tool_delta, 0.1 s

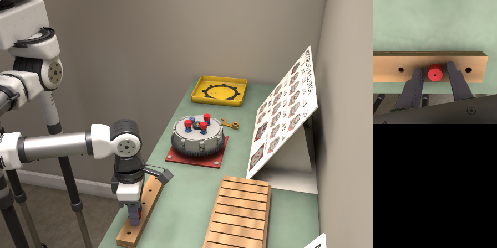R -142 650 637, 0 100 0, -2 0 -100, 36. Base. Camera 685, -2 53 85, 100 3 0

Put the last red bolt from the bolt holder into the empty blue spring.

R500500500500500500464
